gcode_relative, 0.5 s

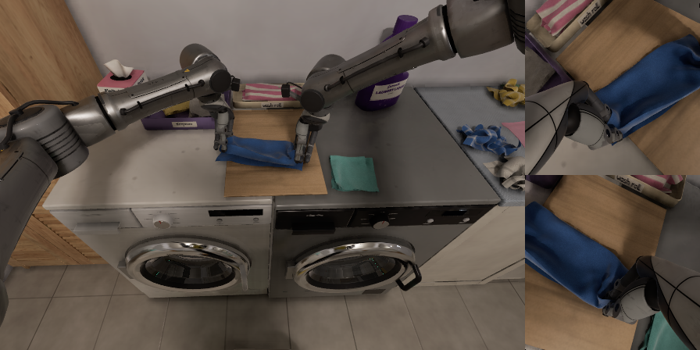R 640 -99 42, -54 19 -82, 82 -10 -56, 0, tips 18 45 135, 26 55 136, 6 53 135, -11 51 131. L 681 110 43, -57 2 -82, -80 21 56, 0, tips 18 -45 135, 23 -56 136, 7 -51 136, -11 -52 131. Base. Head 0 49. Camera 135 0 548, 66 0 -76, 0 -100 0

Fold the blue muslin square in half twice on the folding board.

T1 G91 G1 X7.7 Y3.1 Z-9.6 A0.0 B-0.1 C0.8 S0.0
T2 G91 G1 X4.1 Y4.3 Z-10.8 A0.4 B0.1 C0.0 S0.0
